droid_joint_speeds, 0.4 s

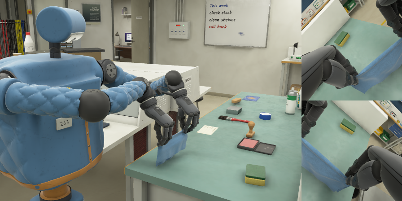R joints 92 -16 -91 89 -126 98 -78, 409 180 968, -7 0 -100, 100 -1 -7, 0, tips 16 38 124, 24 50 125, 6 49 125, -13 47 121. L joints 19 65 -5 131 62 -83 27, 428 338 968, -6 1 -100, -97 23 6, 0, tips 16 -37 125, 24 -50 125, 6 -48 125, -13 -47 121. Torso joints 345. Camera 919 -727 1388, -51 82 -25, 85 53 0

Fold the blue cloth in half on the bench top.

[-0.19, 0.09, 0.05, -0.61, 0.23, -0.43, -0.56, 1.00, 0.000, 0.000, 0.000, 0.000, 0.000, 0.000, 0.000, 0.000, 0.000, 0.000, 0.000, 0.000, 0.80, -0.50, -0.75, -0.78, -0.11, -0.42, -0.26, 1.00, 0.000, 0.000, 0.000, 0.000, 0.000, 0.000, 0.000, 0.000, 0.000, 0.000, 0.000, 0.000, 0.000]
